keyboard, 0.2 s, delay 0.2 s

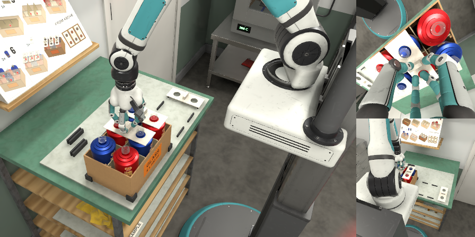R -116 742 751, 0 100 0, -89 0 45, 21, tips 0 -20 146, 35 -11 147, 11 14 146, -11 14 147, -35 -11 147. Base. Camera 967, 4 69 72, 100 -6 0

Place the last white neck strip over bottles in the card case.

> d19 r5 w34
